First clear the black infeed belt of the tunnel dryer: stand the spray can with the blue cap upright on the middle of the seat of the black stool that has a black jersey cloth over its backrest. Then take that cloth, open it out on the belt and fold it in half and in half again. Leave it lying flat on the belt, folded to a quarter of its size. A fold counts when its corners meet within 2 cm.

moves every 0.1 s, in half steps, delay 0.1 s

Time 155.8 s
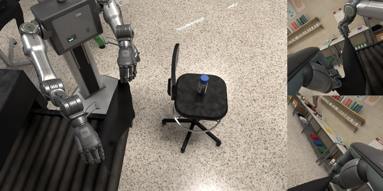C555 R442731333513593464550463422000t514548648i526558649m505557649r485558645l467559630e369730428 L461732436493592462481536591000t517453649i525439650m505443650r485443645l467440630e463768515

R547496490500482493500 L522498495504480491500
R528496497 L513498499503488492500
hold
L501498503501498498500
hold
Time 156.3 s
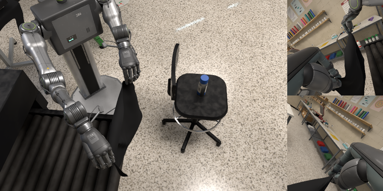C555 R452732330520592467557462427000t514548648i526558649m505557649r485558645l467559630e373718429 L466732434503593464472535589000t517453649i525439650m505443650r485443645l467440630e459766512

hold
hold
hold
R499498509
R500498512 L504498505
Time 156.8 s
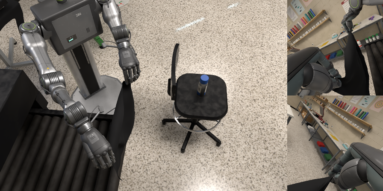C555 R452732330521592467557461428000t514548648i526558649m505557649r485558645l467559630e373718429 L466732434503594465471535589000t517453649i525439650m505443649r485443645l467440630e459766512

hold
L504498505
R499496509
hold
hold
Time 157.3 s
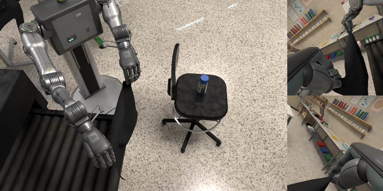C555 R452732330521592467557461428000t514548648i526558649m505558649r485558645l467559630e373719429 L467732434503594465471535589000t517453649i525439650m505443649r485443645l467440630e459766512

hold
hold
hold
hold
hold
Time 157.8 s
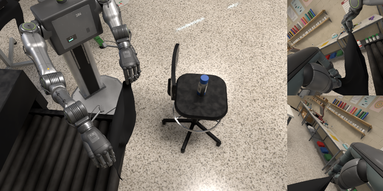C555 R452732330521592467557461428000t514548648i526558649m505558649r485558645l467559630e373719429 L467732434503594465471535589000t517453649i525439650m505443649r485443645l467440630e460766512

hold
hold
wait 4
R498512506498498499500 L501512506
R498532503497498498500 L501530506500502500500
R498558503496498495500 L503556507501504498500
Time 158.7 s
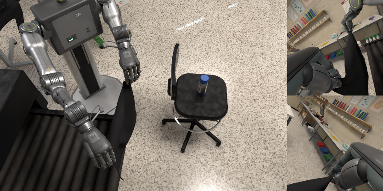C555 R452733330521592466557460428000t514548648i526558649m505558649r485558645l467559630e373720429 L467733435503594465471535589000t517453649i525439650m505443649r485443645l467440630e459767513

R499572502494498494500 L505572508
R499570502496498495500 L505570508500504500500
R499554502496498495500 L503554507
R500528504 L500530507
L500512507
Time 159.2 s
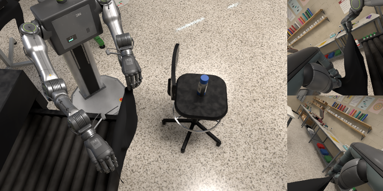C555 R452746329524590464557457430000t514548648i526558649m505558649r485558645l467559630e370733429 L468746435503594465474534590000t517453649i525439650m505443649r485443645l467440630e455778518

R498502506
hold
hold
hold
hold
R500496504
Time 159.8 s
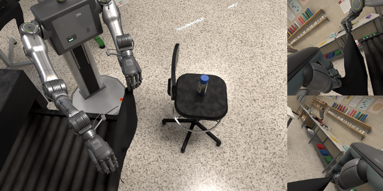C555 R452748329525590464556456430000t514548648i526558649m505558649r485558645l467559630e370735429 L468748435503594465474534590000t517453649i525439650m505443649r485443645l467440630e454779519

hold
hold
hold
R485498509500504504500 L487500509502506504500
R469498515498508506500 L472500513505512508500
R446502525499514509500 L450502518507520514500
